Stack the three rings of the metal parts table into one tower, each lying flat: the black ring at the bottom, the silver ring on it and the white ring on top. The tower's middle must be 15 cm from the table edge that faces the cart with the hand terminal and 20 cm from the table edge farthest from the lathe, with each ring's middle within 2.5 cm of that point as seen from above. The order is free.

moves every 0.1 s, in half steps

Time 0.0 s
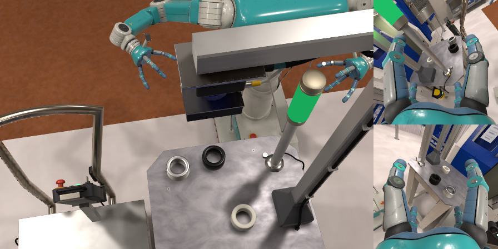C564 R470827465572520434432534435126t500427623i572500623m500572623r428500623e467846556 L620808442415517450448484584126t500573623i573500623m500427623r427500623e696859493

R500498500t500501500i499500500m500499500r501500500 L500498500
R509502491501500506500t500509500i491500500m500491500r509500500
R524510472503502516500t500512500i488500500m500488500r512500500
R539518453504502526500t500507502i494500502m500494502r506500502
R549526439505502532500t500516502i475500502m500475502r525500502
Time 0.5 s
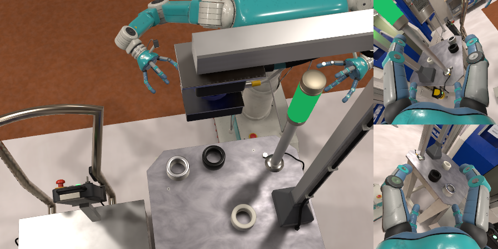C564 R476830457568531434427526437111t500438625i562500625m500562625r438500625e465846554 L620808442415517450448484584126t500573623i573500623m500427623r427500623e696859493

R556528432506504538500t500499499i498500499m500498499r502500499
R560530432506504539500t500497498i503500498m500503498r497500498
R558528432506504538500t500496498i505500498m500505498r495500498e450464455
R558528430506504538500t500514501i480500499m500480499r520500499
R558530430506504538500t500501500i502500499m500502499r498500499
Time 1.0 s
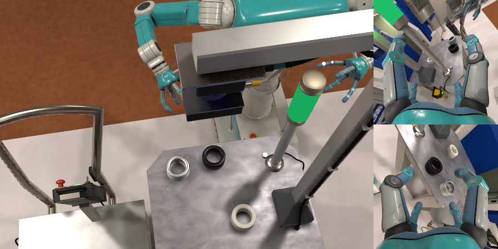C564 R491840439551556435420502440088t500447624i548500624m500548624r452500624e453838543 L620808442415517450447484584126t500573623i573500623m500427623r427500623e696859493

R560530430506504538500
R560530430506504538500
R562530429506504539500t500497499
R555526437506504536500
R548520446505502530500
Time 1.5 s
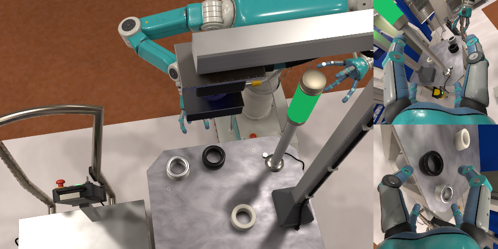C564 R506849421528573437422479441106t500440623i560500623m500560623r440500623e442824509 L620808442415517450447484584126t500573623i573500623m500427623r427500623e696859493

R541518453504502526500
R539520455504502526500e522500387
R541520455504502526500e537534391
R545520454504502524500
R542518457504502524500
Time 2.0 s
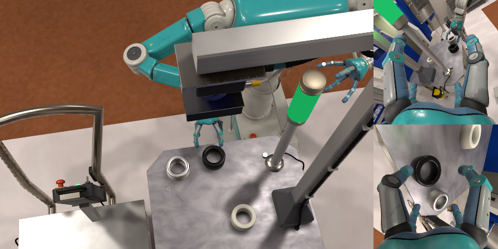C564 R516855409508579439427463442106t500440623i560500623m500560623r440500623e449825479 L620808442415517450447484584126t500573623i573500623m500427623r427500623e696859493

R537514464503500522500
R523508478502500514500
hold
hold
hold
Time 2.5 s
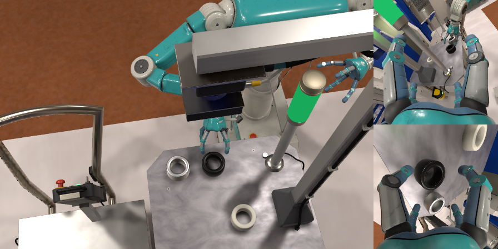C564 R520857405501580441430458442106t500440623i560500623m500560623r440500623e456829468 L620808442415517450448484584126t500573623i573500623m500427623r427500623e696859493

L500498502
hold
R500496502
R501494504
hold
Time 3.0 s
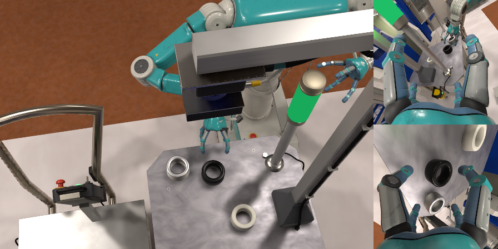C564 R520857405501580441430458442106t500440623i560500623m500560623r440500623e456829468 L620808442415517450448484584126t500573623i573500623m500427623r427500623e696859493

hold
hold
R499510484504500499500
R501526465510500500500
R500540449516500499500
R501546441518500499500
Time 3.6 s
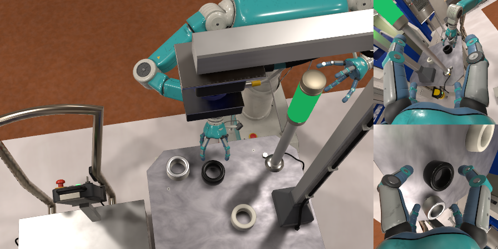C564 R520862398501584446430462439106t500440623i560500623m500560623r440500623e459830464 L620808442415517450448484584126t500573623i573500623m500427623r427500623e696859493

R501546443518500499500
R500542449518500501500
R500536462514500500500
R500532474510500500500t500506500i496500500m500496500r504500500
R500526488t500514500i488500500m500488500r512500500
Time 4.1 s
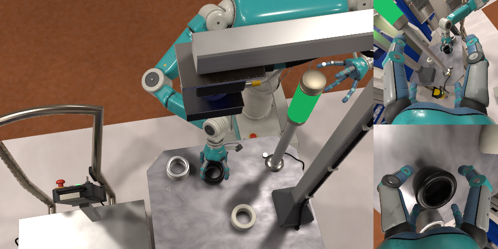C564 R520874386501591459430471435104t500441623i559500623m500559623r441500623e467834457 L620808442415517450447484584126t500573623i573500623m500427623r427500623e696859493

R499518496t500512500i488500500m500488500r512500500
R500510502i488500500m500488500r512500500
Rt500493500i499500500m500498500r501500500
Rt500500501i489500500m500487500r512500500
Rt500510500i477500497m500476498r524500498
